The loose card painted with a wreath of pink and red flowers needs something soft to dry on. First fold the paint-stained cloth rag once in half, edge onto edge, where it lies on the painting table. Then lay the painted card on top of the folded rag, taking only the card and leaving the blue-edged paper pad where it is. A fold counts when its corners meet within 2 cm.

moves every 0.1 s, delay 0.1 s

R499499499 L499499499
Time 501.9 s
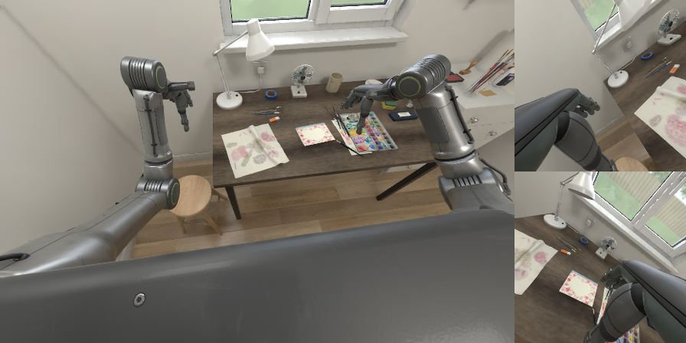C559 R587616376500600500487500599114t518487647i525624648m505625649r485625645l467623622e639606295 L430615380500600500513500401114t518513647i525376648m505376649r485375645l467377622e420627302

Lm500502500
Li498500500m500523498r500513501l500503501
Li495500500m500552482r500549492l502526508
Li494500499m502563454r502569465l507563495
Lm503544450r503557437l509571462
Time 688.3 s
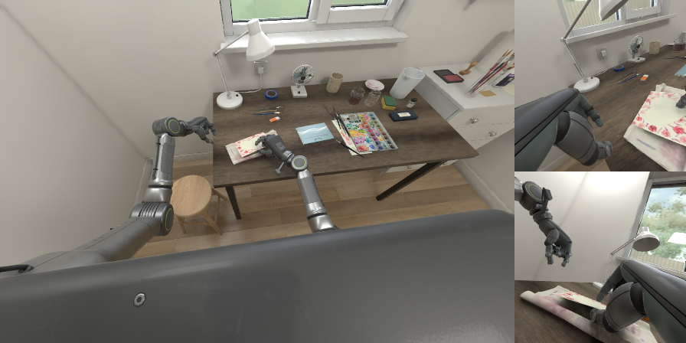C559 R499674388440568543468431565007t517538648i518573650m507552588r488548578l475546571e558655267 L442663395538592505489511401018t518469648i518419649m508448588r488452578l475454571e414639285

R505496492485500492500t501500500i500501500
R507496489484500492500t501497500i500504500
R510494489484501492500t500496500i500505500
R515489489485501492500
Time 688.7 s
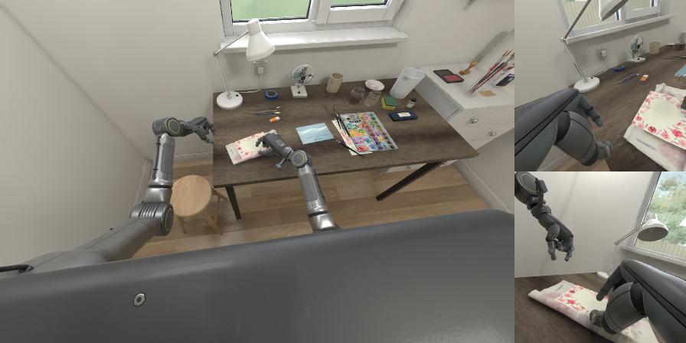C559 R501673385446578531463445575011t518535648i518575649m507552588r488548578l475546571e559655268 L442663395538592505489511401018t518469648i518419649m508448588r488452578l475454571e414639285

R521483490487501493500
R527474494490500494500
R532466497492500496500
R535459501
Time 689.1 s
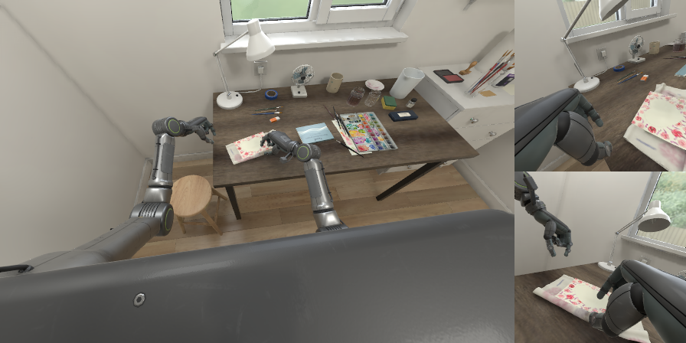C559 R508668381452586520460459582016t518532648i518579650m507552588r488548578l475546571e562655270 L442663395538592505489511401018t518469648i518419649m508448588r488452578l475454571e414639285

R536457504
R533459505
R528463505
R521472503
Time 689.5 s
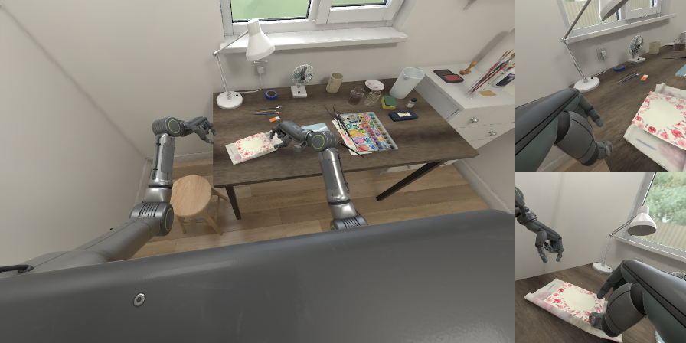C559 R519655383454587517460462583016t518532648i518579650m507552588r488548578l475546571e575652277 L442663395538592505489511401018t518469648i518419649m508448588r488452578l475454571e414639285

R514481502
R507489501
R503494500
hold
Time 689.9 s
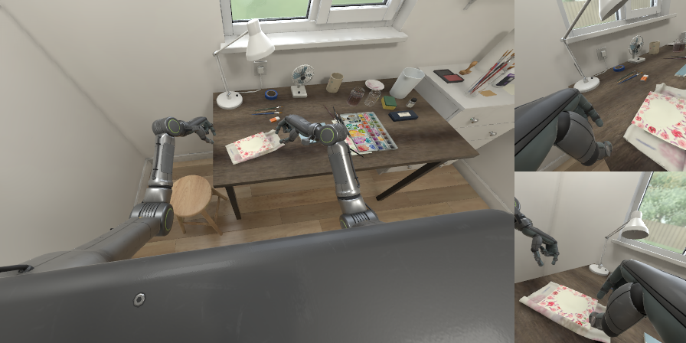C559 R524649384453587517460462583016t518532648i518579650m507552588r488548578l475546571e583649281 L441663395538592505489511401018t518469648i518419649m508448588r488452578l475454571e414639285

hold
hold
hold
hold
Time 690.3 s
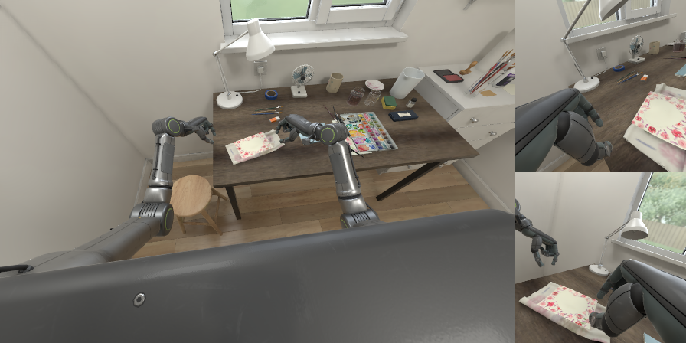C559 R524648384453587517460462583016t518532648i518579650m507552588r488548578l475546571e584649281 L442663395538592505489511401018t518469648i518419649m508448588r488452578l475454571e414639285

hold
hold
hold
hold
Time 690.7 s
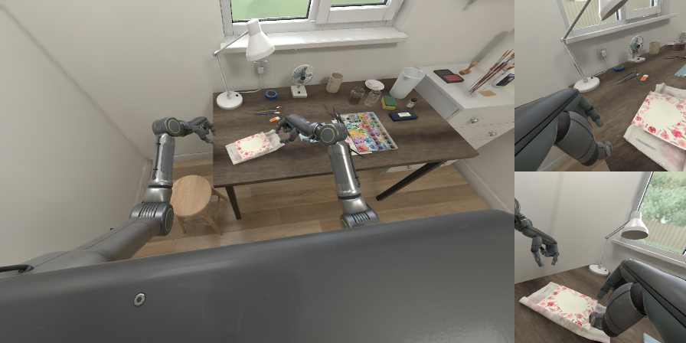C559 R524649384453587517460462583016t518532648i518579650m507552588r488548578l475546571e584649281 L442663395538592505489511401018t518469648i518419649m508448588r488452578l475454571e414639285

done
